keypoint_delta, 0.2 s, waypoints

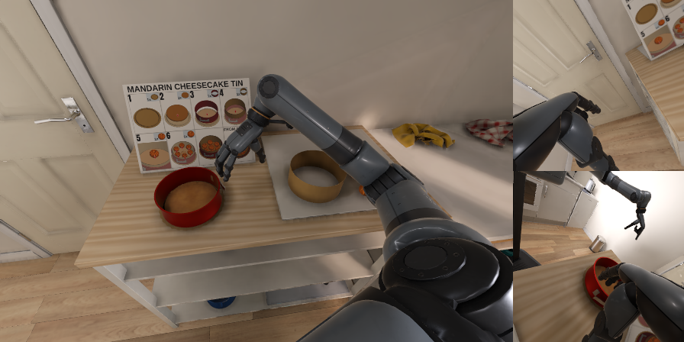R -38 400 445, 0 100 0, -85 0 -52, 96, tips 17 -17 120, 29 110 121, 6 111 122, -18 111 119. L -578 362 191, 0 100 0, 47 0 -88, 66, tips 17 11 123, 28 -100 125, 6 -44 75, -13 -40 67. Base. Head -28 43. Camera 516, 0 68 73, 100 0 0

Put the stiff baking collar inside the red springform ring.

R549495507507501482491500514t500500500i500500500m500500500r499500500 L500500500501501495497501503t500500500i501496499m500500500r500500500 E500500
